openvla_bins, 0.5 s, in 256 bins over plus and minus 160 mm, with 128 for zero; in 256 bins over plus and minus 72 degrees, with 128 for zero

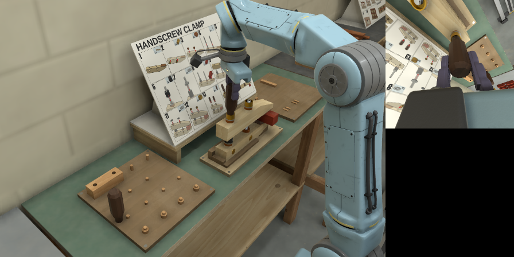R 99 -104 923, 0 82 57, 29 54 -79, 29. Base. Camera 665, 0 -82 -57

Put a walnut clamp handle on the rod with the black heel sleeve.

139 130 126 127 209 184 0 128 128 128
